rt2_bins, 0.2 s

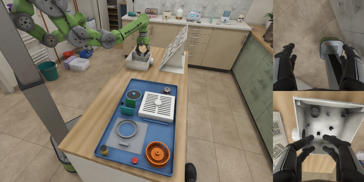R 642 -181 94, 10 8 -99, -65 76 0, 22, tips 18 -19 147, 18 19 147, -18 19 147, -18 -19 147. L 373 268 56, 0 0 -100, 0 -100 0, 126, tips 18 74 147, 18 -74 147, -18 -74 147, -18 74 147. Base. Camera -90 -942 581, 51 58 -64, 76 -65 1

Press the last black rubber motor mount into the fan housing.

0 101 103 133 126 130 99 210 128 128 128 128 128 128 128 128 128 128 128 128 128 128 128 128 128 128 0 128 128 128 128 128 128 128 128 128 128 128 128 128 128 128
